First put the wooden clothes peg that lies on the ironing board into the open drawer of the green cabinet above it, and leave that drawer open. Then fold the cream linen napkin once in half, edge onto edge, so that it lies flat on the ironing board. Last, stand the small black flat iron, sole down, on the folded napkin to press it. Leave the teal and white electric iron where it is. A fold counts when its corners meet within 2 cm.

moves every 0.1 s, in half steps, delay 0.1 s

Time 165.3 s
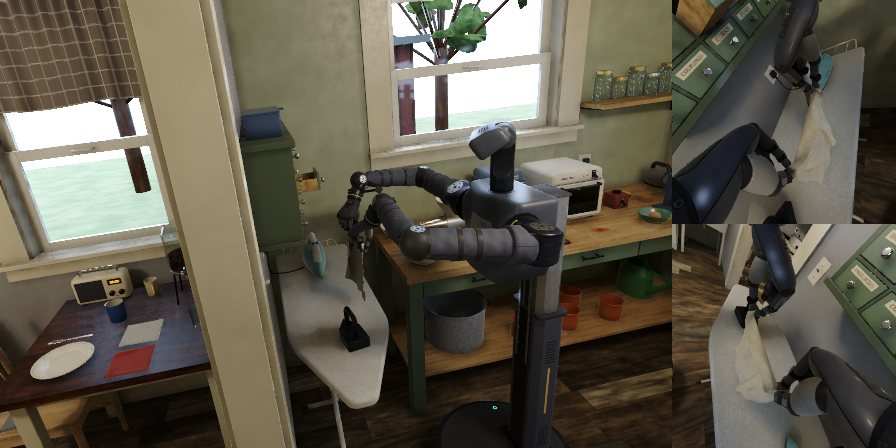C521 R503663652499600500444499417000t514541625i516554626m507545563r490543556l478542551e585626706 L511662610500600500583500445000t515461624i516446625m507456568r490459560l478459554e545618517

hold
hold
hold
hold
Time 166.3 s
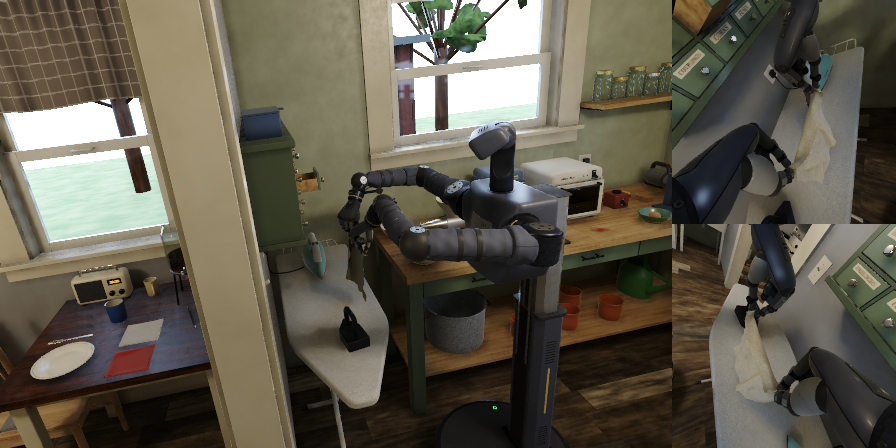C521 R504665652500600500444500417000t514541625i516554626m507545563r490543556l478542551e585626706 L512664611500600500583500445000t515461624i516446625m507456568r490459560l478459554e545619517

R502542501500506500500 L507542499
R484542497 L486544496502500501500
R468538494500502500500 L468540492
R459536493500504500500 L461536489501500503500
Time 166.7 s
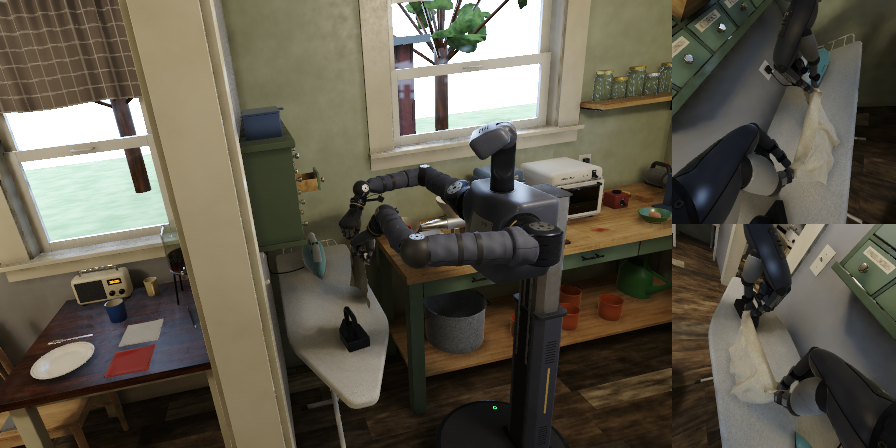C521 R503673652500600500441500419000t514541625i516554626m507545563r490543556l478542551e587625707 L511673610500600500583500445000t515461624i516446625m507456568r490459560l478459554e545624516

R458534492 L458534490
R460532491 L460534491
R462532492502502501500 L460534491e500514504
R461532493502504501500 L460534491501500503500
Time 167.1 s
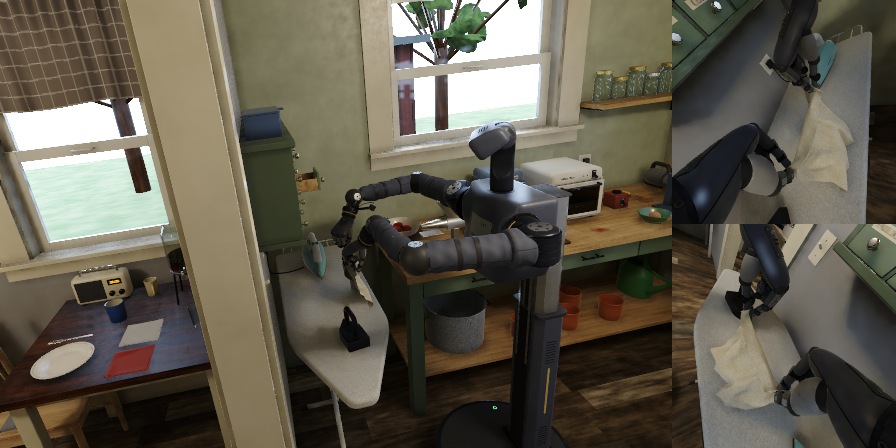C521 R494681650500600500440500420000t514541625i516554626m507545563r490543556l478542551e579631704 L502681608499600501583501444000t515461624i516446625m507456568r490459560l478459554e545629516

R459532493500504500500 L460532491
R460532491 L460534491e504534502
R460532491499502502500e467522481 L460534491502500501500e504546506
R459532493501504503500 L460534491
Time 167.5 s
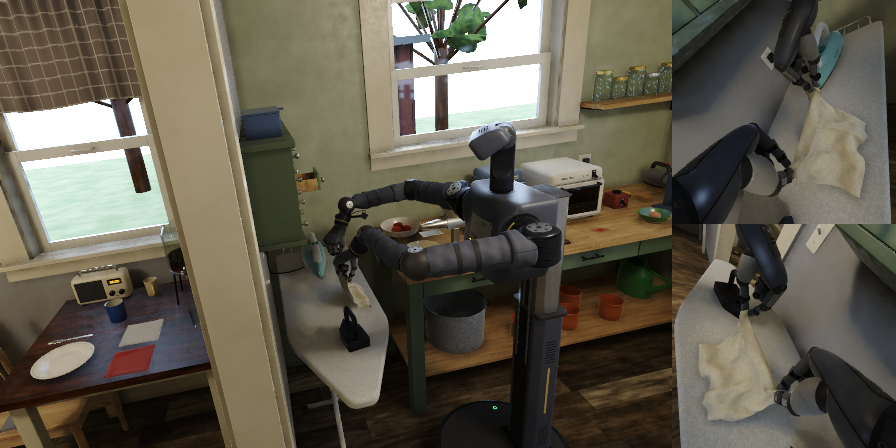C521 R485688649500600500438500422000t514541625i516554626m507545563r490543556l478542551e571638701 L493689606498600501583502444000t515461624i516446625m507456568r490459560l478459554e545634517

R459532493 L460532491501500503500
R460534491500502500500 L460534491
R459532493500502500500 L458534490501500503500t501495499i501504499m500500499r500499499
R459532493500504500500 L458534490503500503500t500497499i500503499
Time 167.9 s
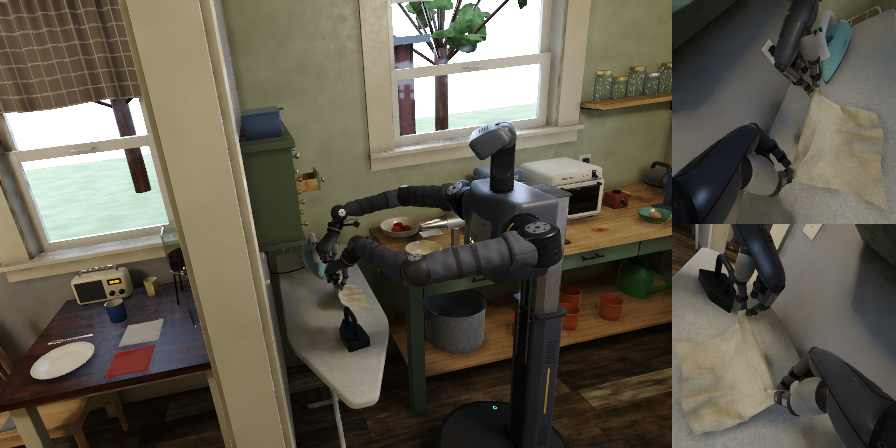C521 R476695647500600500436500423000t514541625i516554626m507545563r490543556l478542551e564642696 L484696605497600502583503444000t515461624i516446625m507456568r490459560l478459554e546641520

R460532491 L460532491t501496499i501504499
R467526491 L467528491t501495498i501505498l500500499
R474520495501502503500 L474522495t501493498i501506498m500500499r499500499
R486512498 L486512498t501495498i501505498m500500498r499500498l500500498
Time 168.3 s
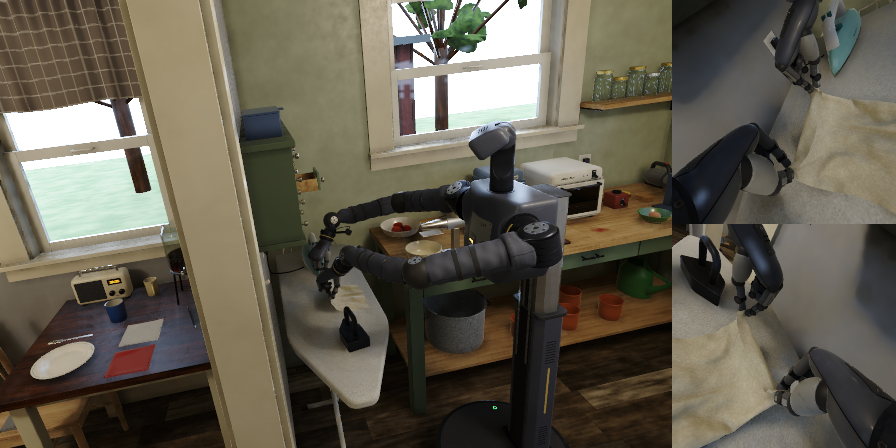C521 R468702645500600500435500424000t514541625i516554626m507545563r490543556l478542551e557647690 L476703603496600503583505444000t515461624i517446625m507456567r490458560l478459554e547645524

L496502498t500497499i500503499m500500499r500500499l501500499
Ll501500500
Lm500501501r500500501l501500501
Lm500501502
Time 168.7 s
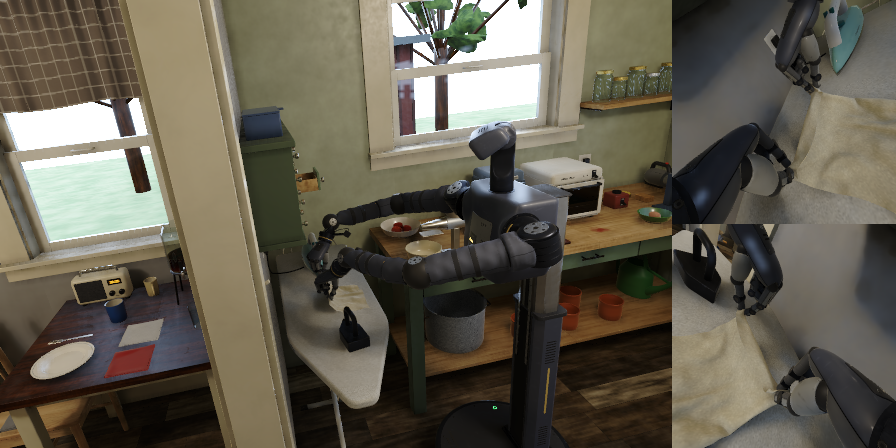C521 R467703645499600500435499424000t514541625i516554626m507545563r490543556l478542551e556648688 L475703603496600503583505444000t515461624i516446625m507456566r490458558l479459553e547646526

Lr500500501l500500501
L500500500
R506492501498506499500 L506492501
R518478504497514497500 L516480503500498500500
R527464508497522497500 L526468505
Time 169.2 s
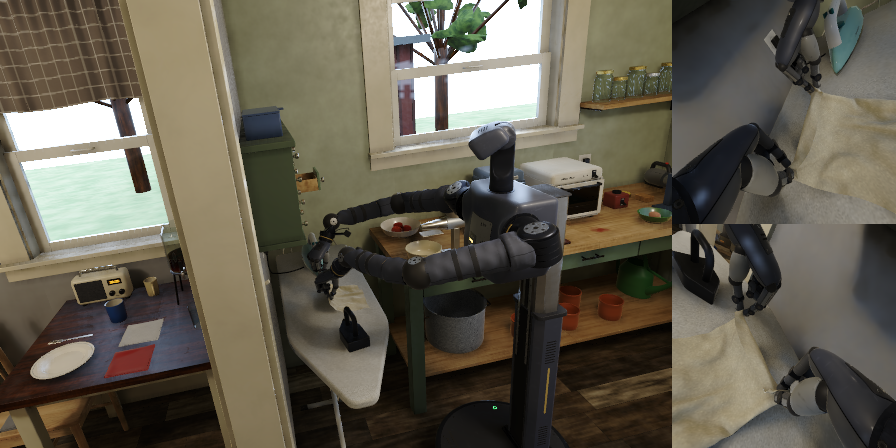C521 R468702645500600499432499427000t514541625i516554626m507545563r490543556l478542551e556648689 L476702603496600503583505444000t515461624i516446625m507456568r490458560l478459554e547646525

R533456509495528498500 L534460507499498497500
R536454508493530497500 L537456506497496497500e494472484
R535454509494530495500 L536456508t501496499e493468486
R535454509494530495500 L536458508499498497500t501495499i501504499e495472487
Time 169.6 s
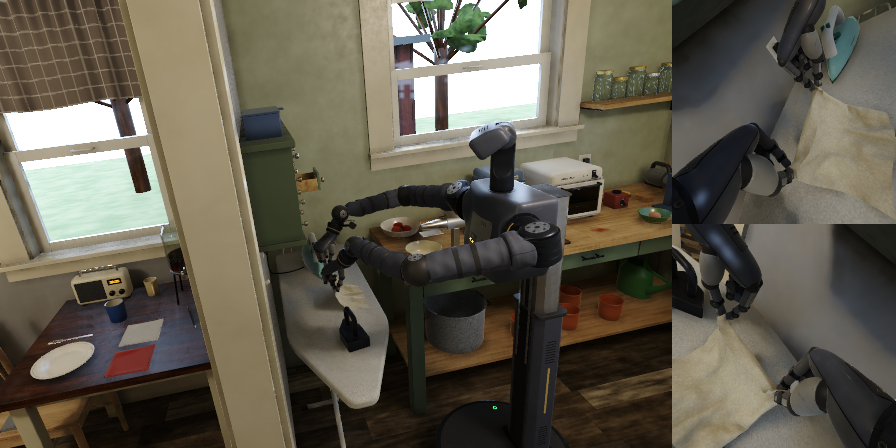C521 R475692647502600495419498442000t514541625i516554626m507545563r490543556l478542551e564642696 L483694604497600502584504446000t515461624i516446625m507456568r490458560l478459554e546641521

R536454508494530495500 L536458508498498495500t501494498i501505498m500499499r500500499l500500499e498476490
R536452508494530495500 L536456508t501495499i501505499m500499498e496474494
R537454510494530495500 L537456506499496497500t500496499i500504499e496474494
R537454510493530497500 L537458506t500497499i500503499m499500500l501500500e497474492
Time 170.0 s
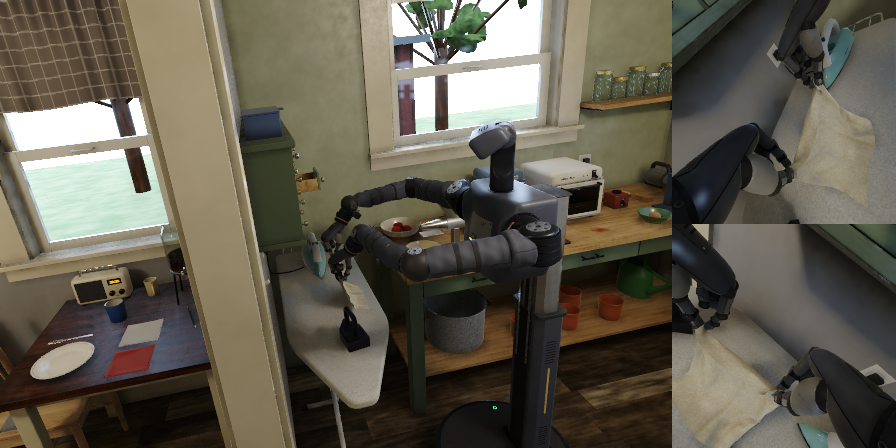C521 R483682649503599489408499462000t514541625i516554626m507545563r490543556l478542551e572635701 L491685606499600501585501448000t515461624i517446625m507456566r490458559l478459553e545635519

R536452508493530497500 L536456508498496499500t501495499i501504499r500500501l501500501
R536454508493530497500 L538458508498496499500t501496499
R537452510494530499500 L538456508499496497500m500500501
R538454508494530499500 L537458506499496497500t500495499i500504499
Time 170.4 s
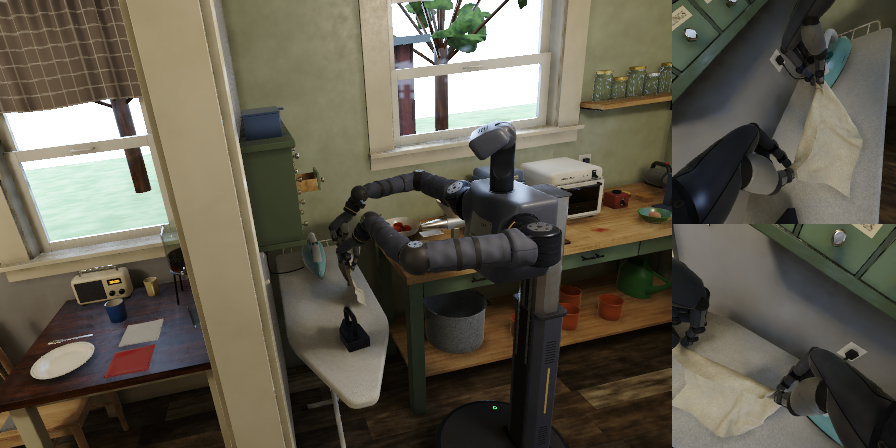C521 R490672650502599483401499484000t515541625i516554626m507545563r490543556l478542551e581629705 L499676608499600500587501451000t515461624i517446625m506456567r490458560l479459554e545630518

R538454508492528499500 L538458508500496500500
R538454508492528499500 L538458508500496500500e501462503
R538454508492528499500 L538458508500496500500i501505498e503452499
R533460509494526499500 L532462506t501494498e504452502
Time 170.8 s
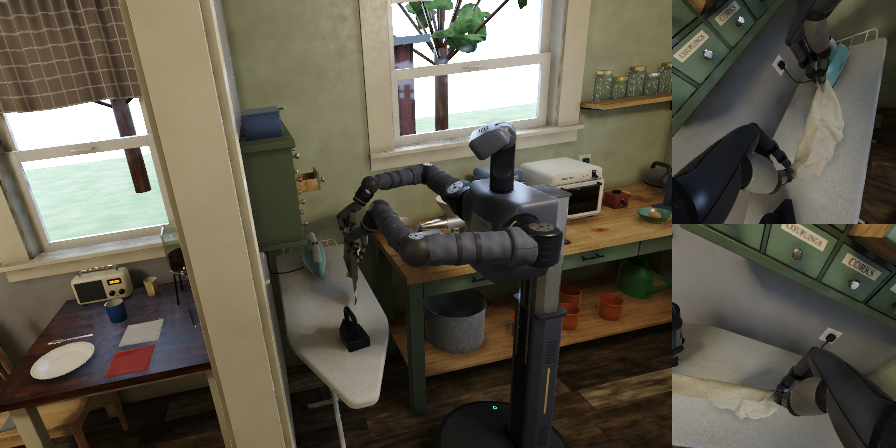C521 R499662652498597478400499506000t515540625i516554626m507545563r490543556l478542551e590623707 L507666609500600500589500453000t515461625i516446626m506456567r490458560l479459554e545624518

R528468506494520499500 L526470505500498500500
R516480503496514498500 L516482503
R506490501 L506492501
hold
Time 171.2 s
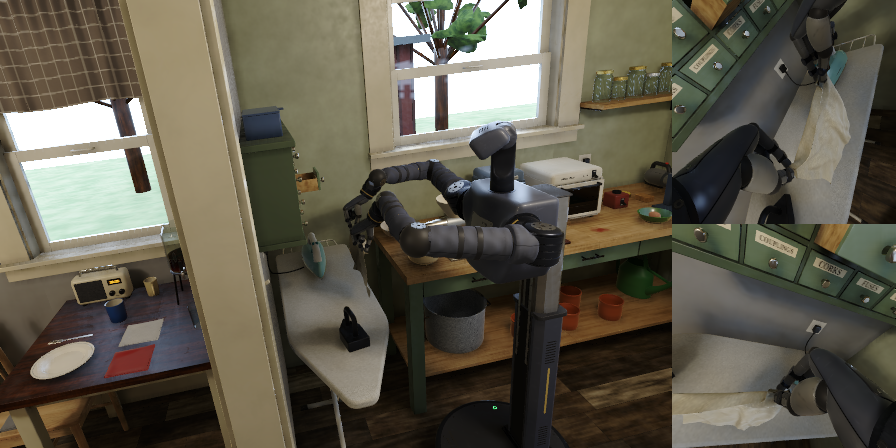C521 R504656653494597475402499519000t515540625i516554626m507545563r490543556l478542551e596620708 L512661610499600500589501455000t515460624i517446625m506456567r490458560l479459554e545617518

hold
hold
R500500500
hold
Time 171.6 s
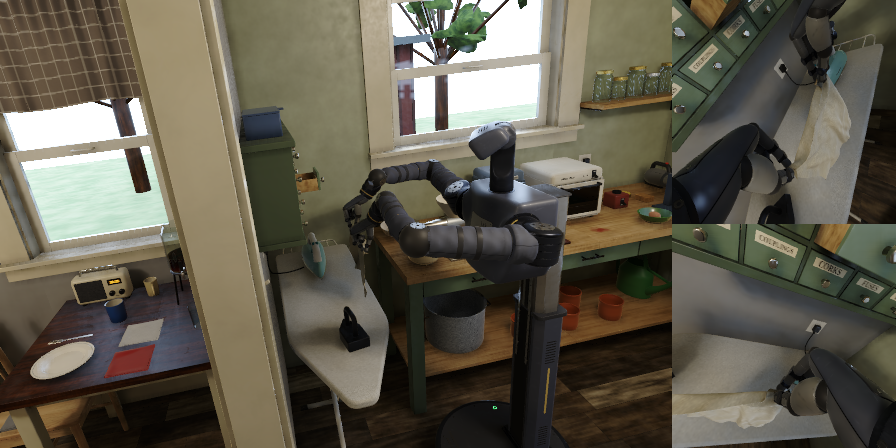C521 R503656653495597475402500519000t515540625i516554626m507545563r490543556l478542551e596620708 L512661610500600500589500455000t515460624i517446625m506456567r490458560l479459554e545617518

hold
hold
hold
hold
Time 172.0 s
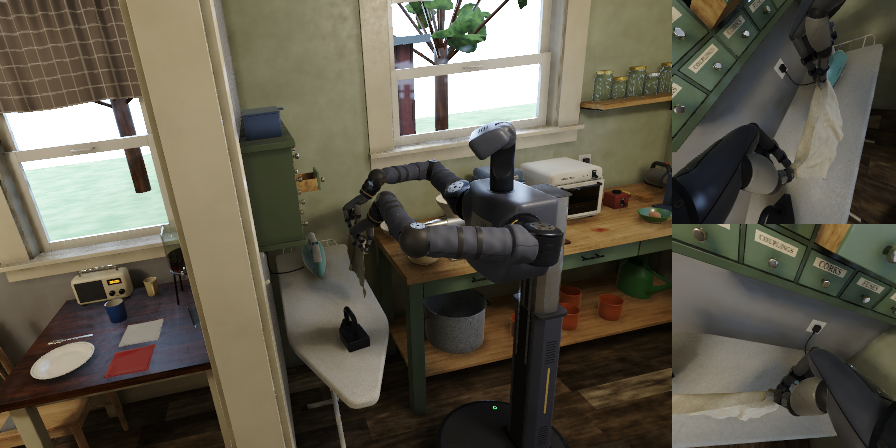C521 R503656653495597475402500519000t515540625i516554626m507545563r490543556l478542551e595620708 L512661610500600500589500455000t515460624i517446625m506456567r490458560l479459554e545617518

hold
hold
hold
hold
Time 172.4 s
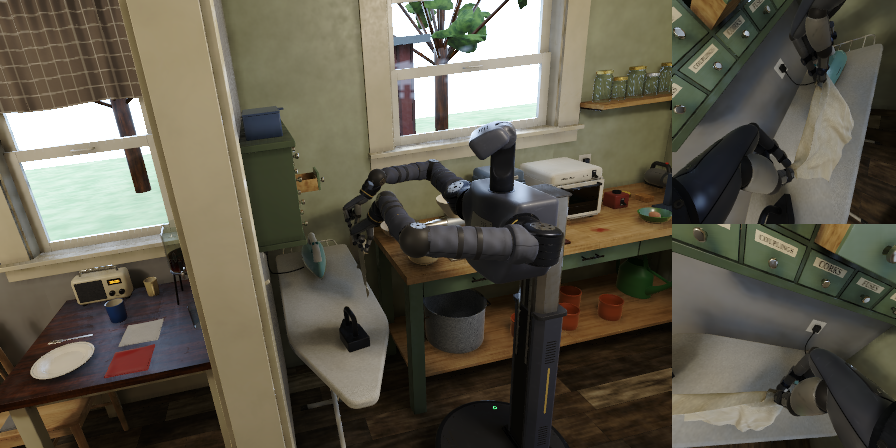C521 R503656653495597475402500519000t515540625i516554626m507545563r490543556l478542551e595620708 L512661610500600500589500455000t515460624i517446625m506456567r490458560l479459554e545617518

hold
hold
hold
hold
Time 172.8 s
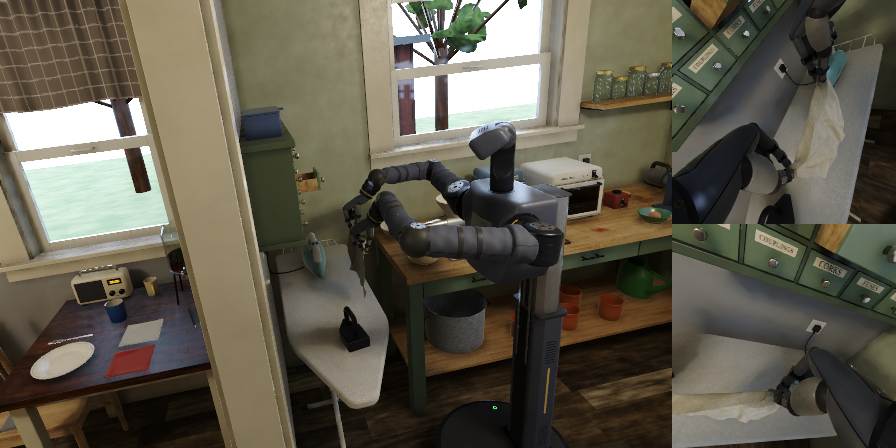C521 R503656653495597475402500519000t515540625i516554626m507545563r490543556l478542551e595620708 L512661610500600500589500455000t515460624i517446625m506456567r490458560l479459554e545617518

hold
hold
hold
hold
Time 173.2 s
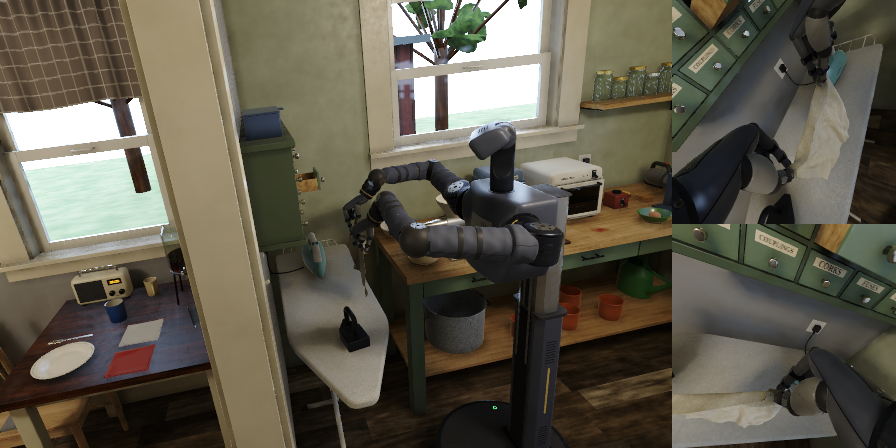C521 R503656653495597475402500519000t515540625i516554626m507545563r490543556l478542551e595620708 L512661610500600500589500455000t515460624i517446625m506456567r490458560l479459554e545617518

hold
hold
hold
hold
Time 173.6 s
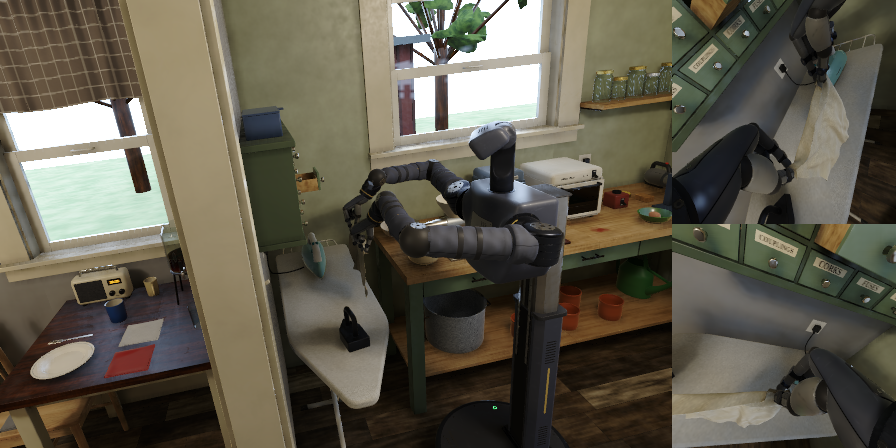C521 R503656653495597475402500519000t515540625i516554626m507545563r490543556l478542551e595620708 L512661610500600500589500455000t515460624i517446625m506456567r490458560l479459554e545617518

hold
hold
hold
hold
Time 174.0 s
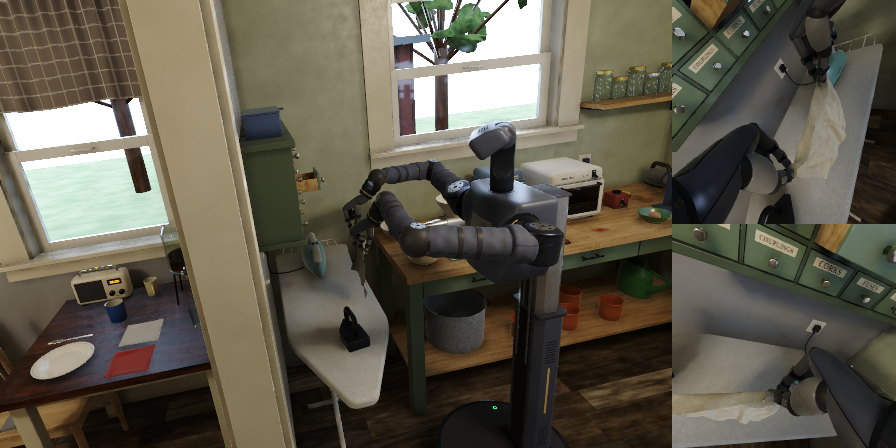C521 R503656653495597475402500519000t515540625i516554626m507545563r490543556l478542551e595620708 L512661610500600500589500455000t515460624i517446625m506456567r490458560l479459554e545617518

hold
hold
hold
hold
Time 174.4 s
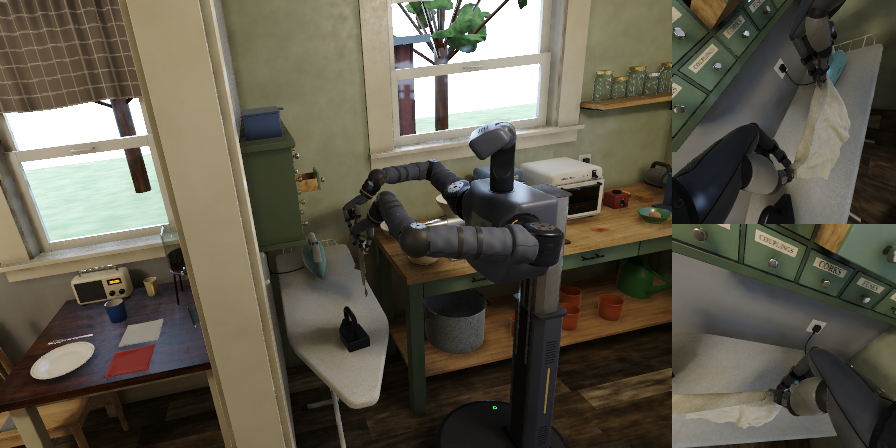C521 R503656653495597475402500519000t515540625i516554626m507545563r490543556l478542551e595620708 L512661610500600500589500455000t515460624i517446625m506456567r490458560l479459554e545617518

hold
hold
hold
hold
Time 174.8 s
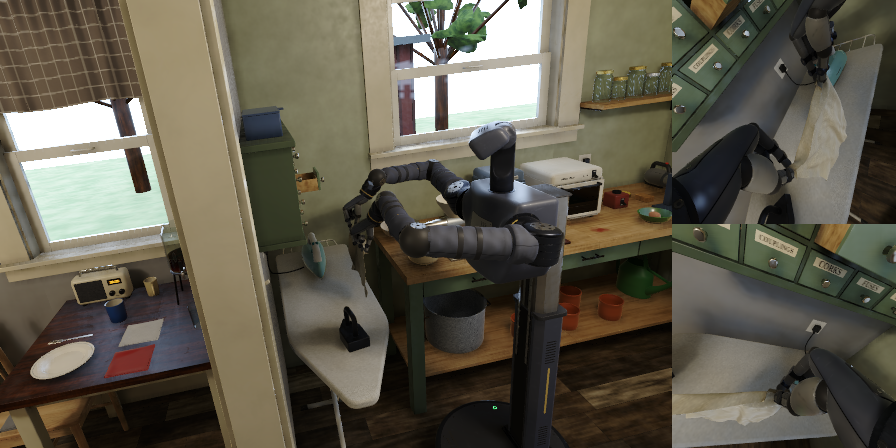C521 R503656653495597475402500519000t515540625i516554626m507545563r490543556l478542551e595620708 L512661610500600500589500455000t515460624i517446625m506456567r490458560l479459554e545617518

hold
hold
hold
hold
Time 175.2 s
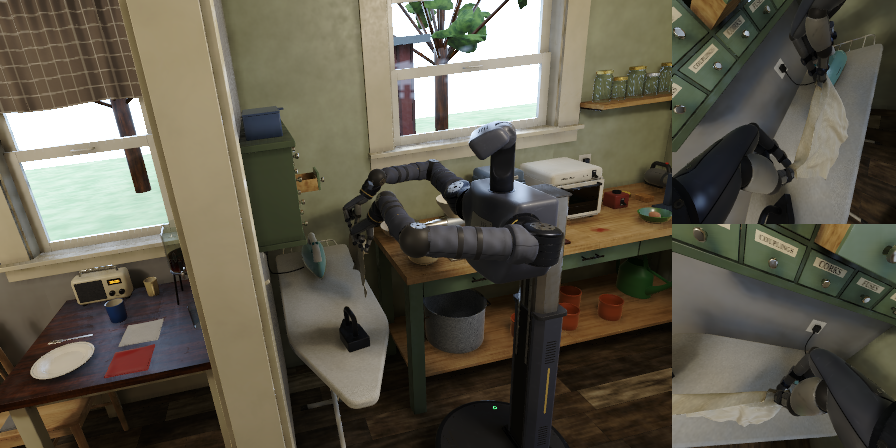C521 R503656653495597475402500519000t515540625i516554626m507545563r490543556l478542551e595620708 L512661610500600500589500455000t515460624i517446625m506456567r490458560l479459554e545617518

hold
hold
hold
hold
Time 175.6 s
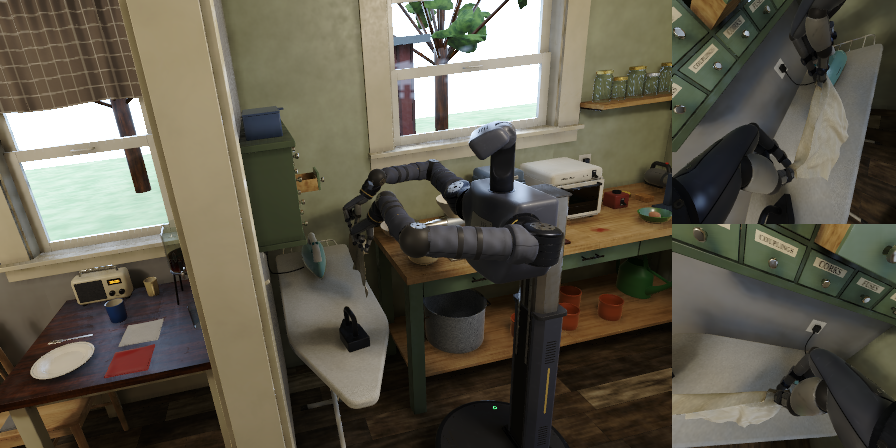C521 R503656653495597475402500519000t515540625i516554626m507545563r490543556l478542551e595620708 L512661610500600500589500455000t515460624i517446625m506456567r490458560l479459554e545617518

hold
hold
hold
R508512493 L507512494
R513526486 L513526486
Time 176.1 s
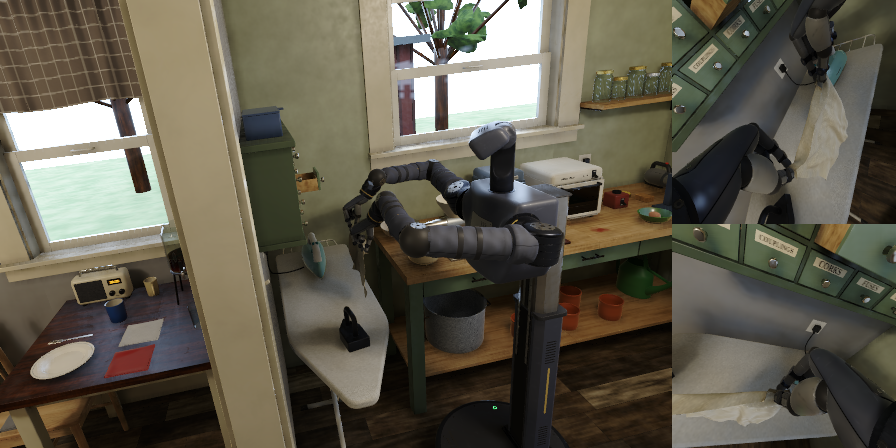C521 R503657653495597475402500519000t515540625i516554626m507545563r490543556l478542551e595620708 L512661610499600500589501455000t515460624i517446625m506456567r490458560l479459554e545617518

R515536482 L515536482
R512538483 L511538481
R501538483 L499540482
R487540485500498500500 L487538485
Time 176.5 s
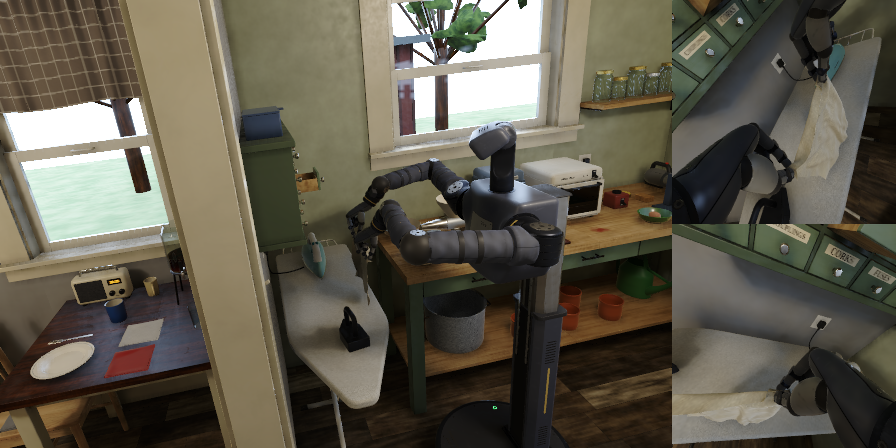C521 R506664650495597475402500519000t515540625i516554626m507545563r490543556l478542551e596619708 L514669606499600500589501455000t515460625i517446625m506456567r490458560l479459554e545620514

R471538487 L473538488
R464536488 L464536488e500516489
R461534489500498500500 L461532489502500501500e500512496
R463532490 L462530487501502503500e498518495
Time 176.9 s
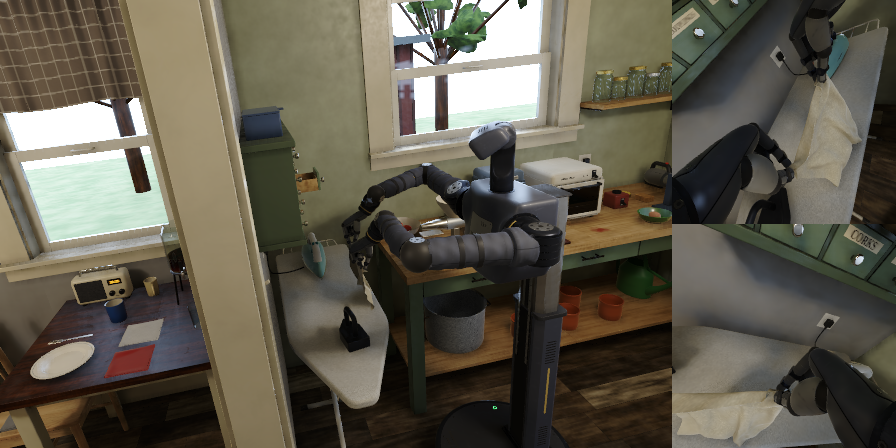C521 R500672647495597475402500518000t515540625i516554626m507545563r490543556l478542551e590623707 L508677604500600500589500454000t515460624i517446625m506456567r490458560l479459554e545625512

R463530490 L464530488e501534492
R462532487500498500500 L464532488501500503500e502544496
R462534487 L461534489e503542499
R461532489 L461532489501502503500
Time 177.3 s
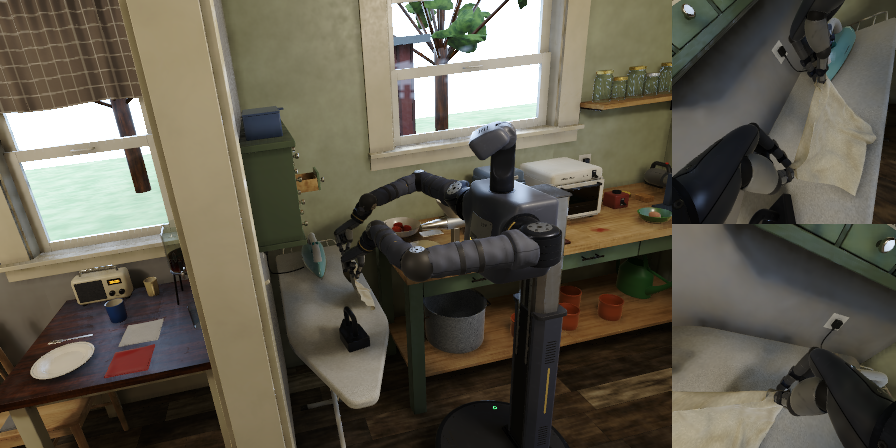C521 R491679645496597474401500516000t515540625i516554626m507545563r490543556l478542551e581630705 L500684601498600501589502454000t515460624i517446625m506456567r490458560l479459554e545631511

R463532490499498502500 L461532489
R463532490 L463532490
R463532490502498501500 L463532490501500503500
R461532489502498501500e468520483 L463532490
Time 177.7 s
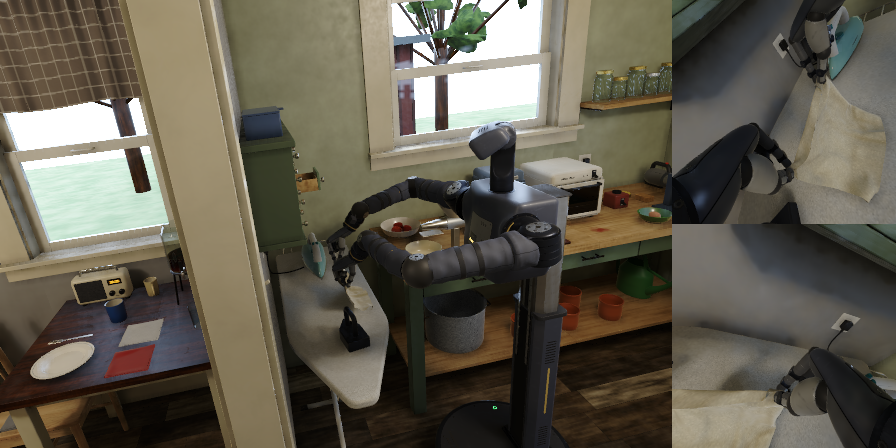C521 R483687643496597474401500515000t515540625i516554626m507545563r490543556l478542551e574636702 L492691599497600501588503453000t515460624i517446625m506456567r490458560l479459554e545637512

R461532489 L462532487
R461530489499498502500 L464532488502502501500
R464534488500498500500 L463532490
R464532488500498500500 L463530490501500503500
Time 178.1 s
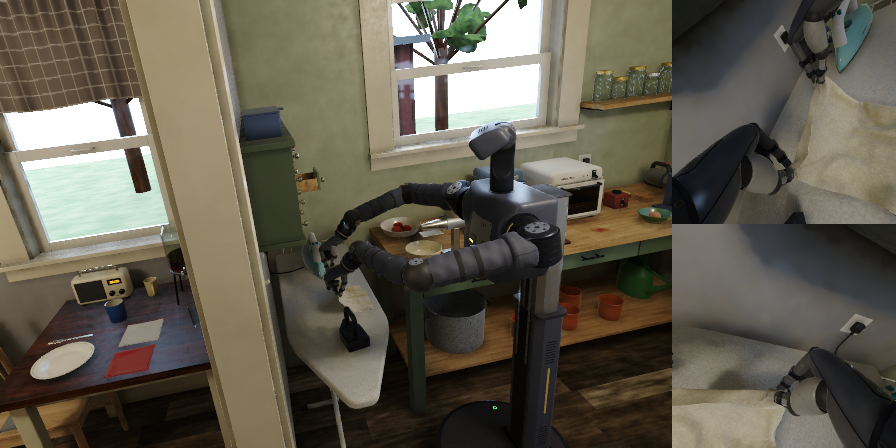C521 R475694640496597474401500513000t515540625i516554626m507545563r490543556l478542551e567640698 L483698597497600502588504452000t515460624i517446625m506456567r490458560l479459554e546641514

R468528492 L467526491501500503500
R476520494 L475520493
R486510496 L487512494
hold
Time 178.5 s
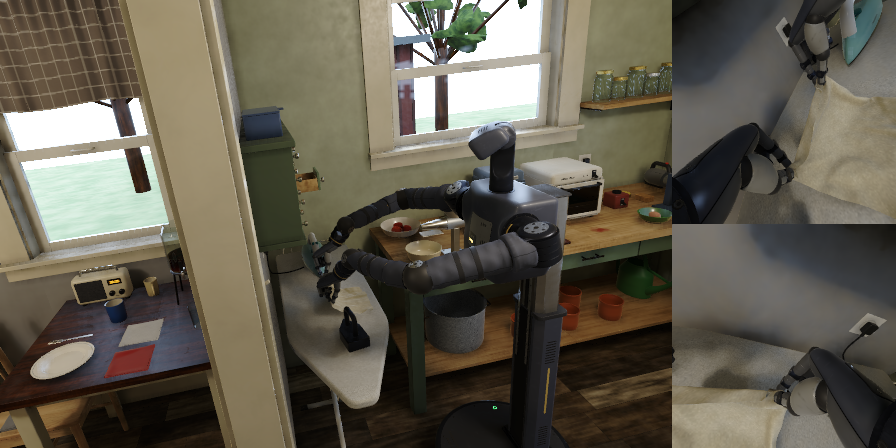C521 R468699639497597474401500512000t515540625i516554626m507545563r490543556l478542551e561645694 L477703595496600502588505452000t515460624i517446625m506456567r490458560l479459554e547645517

hold
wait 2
R500500500
hold
hold
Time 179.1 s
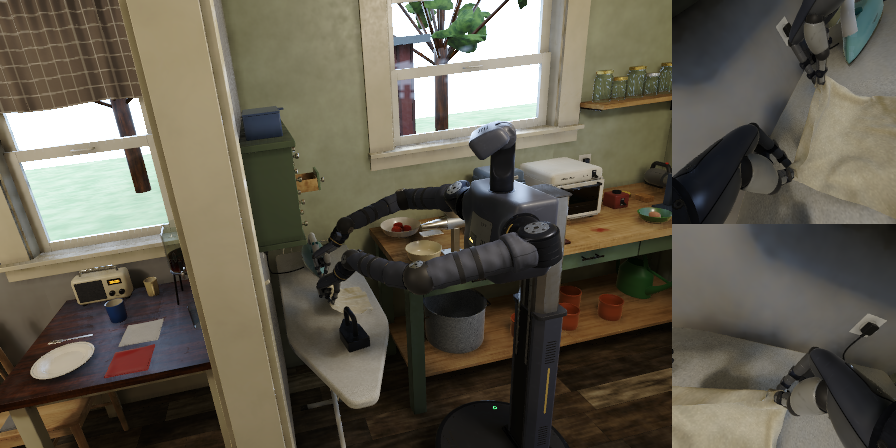C521 R468699639497597474401500512000t515540625i516554626m507545563r490543556l478542551e561645693 L477704595496600502588505452000t515460624i517446625m506456567r490458560l479459554e547645517

R505492502 L505490502501502503500e495486496
R512484508 L512480508e498486490
R520470514497500501500 L520468514500502504500e499486488
R528460517 L529456518500504504500e496480489
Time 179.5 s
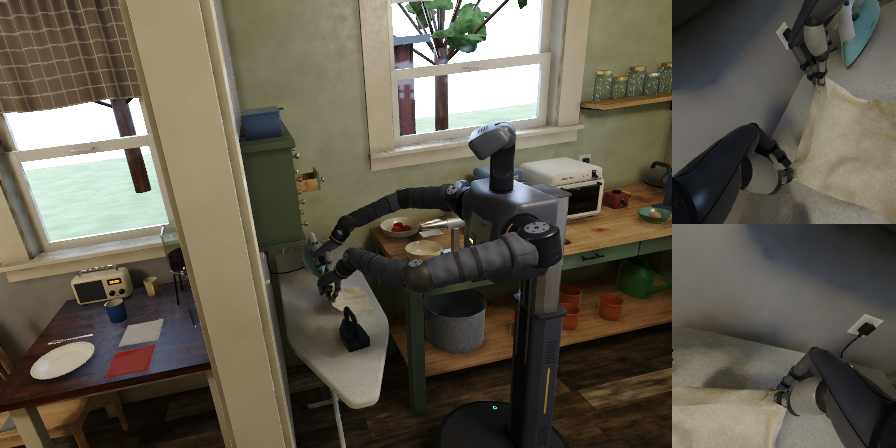C521 R470697640497597474401500513000t515540625i516554626m507545563r490543556l478542551e562644694 L478701596494600503587506451000t515460624i517446625m506456567r490458560l479459554e546643516

R532454521 L534448522500506504500e494470489
R534452522497498501500 L536446523500506504500
R534452522496498500500 L534446522499504506500
R534450522496500498500 L534444522499504506500
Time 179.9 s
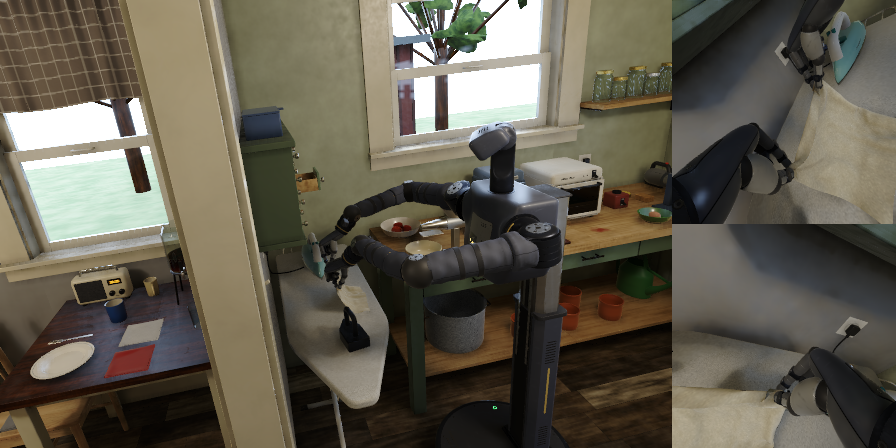C521 R476687644496596472401499512000t515540625i516554626m507545563r490543556l478542551e569639699 L485690601490599503585510448000t515460624i517446625m506456567r490458560l479459554e545638514

R536452523496500498500 L536446523500506504500
R532452526 L535446525500506504500
R530458531497500501500 L533450530499508506500
R529464537496500500500 L529452537500508509500
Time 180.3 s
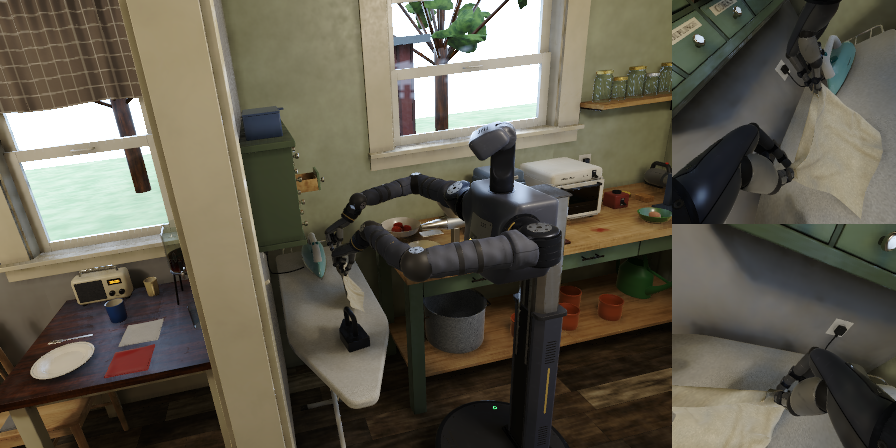C521 R484677649496595470401500512000t515540625i516554626m507545563r490543556l478542551e577632704 L492678606486599504582514445000t515460624i517446625m506456567r490458560l479459554e545632513

R526472545 L527458543501508512500
R524476548496500500500 L526462549501510512500e499476526
R523476550496500500500 L525464551501512512500
R523476552496500500500 L527462552502512514500
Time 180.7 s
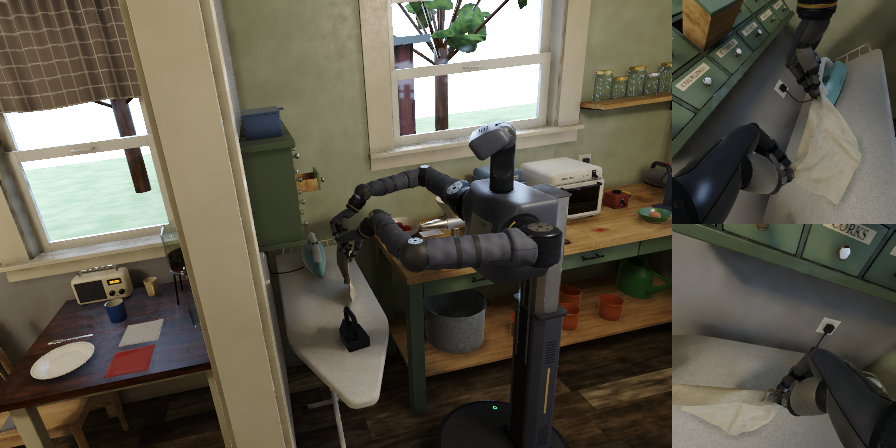C521 R489671659495594467401499512000t515540625i516554626m507545563r490543556l478542551e587625707 L498669616478597506577521439000t515460624i517446625m506456567r490458560l479459554e545628518

R523478552496500500500 L525462551502510514500
R523478550496500500500 L525462551503510512500
R522480547 L524464548503510512500
R520484542496500500500 L521470540501510512500
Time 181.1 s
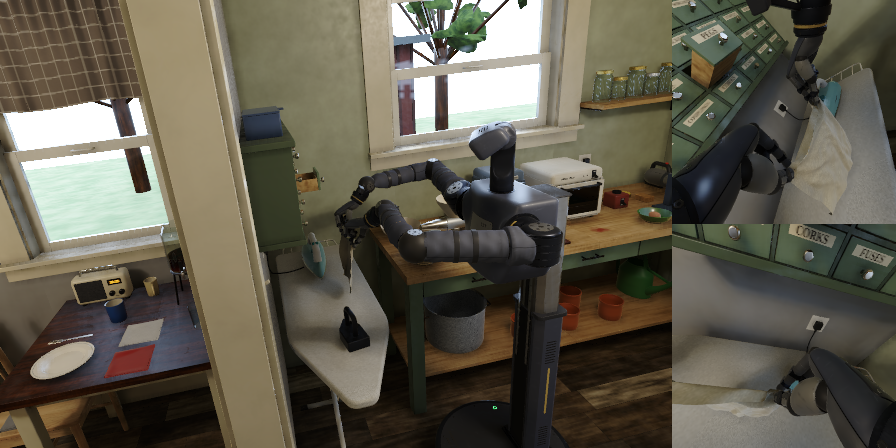C521 R494666670495593464401500513000t515540625i516554626m507545563r490543556l478542551e597619708 L503661627469595510569529434000t515460624i517446625m506456567r490458560l479459554e545624525

R515498529 L516482527501506507500
R511514514496500500500 L510494516500502504500
R507526499 L505506502
R505534489496500500500 L503514493501498498500e499498497
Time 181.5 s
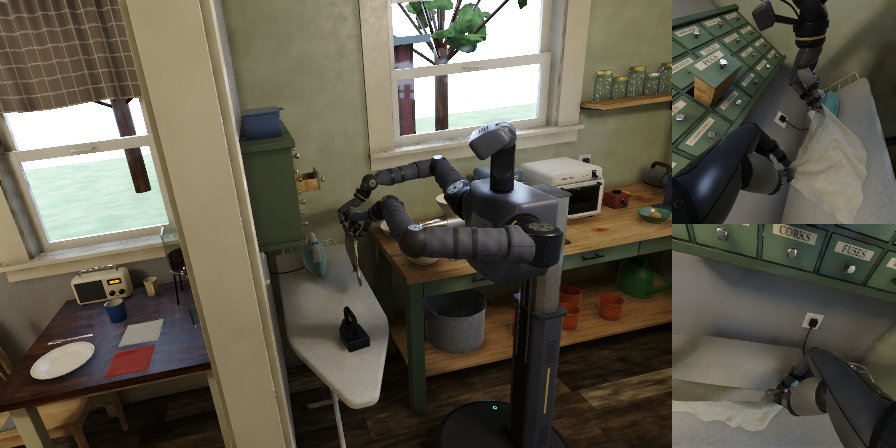C521 R498667675495592462401500513000t515540625i516554626m507545563r490543556l478542551e602616708 L506658633464593511565533432000t515460624i517446625m506456567r490458560l479459554e546623529

R503538484 L501516487500498496500e498502495
R504538482496500500500e496508500 L501516487500496496500e497502492
R505532480 L503514484500496496500e498508490
R504522476 L503510479498496495500e498508486
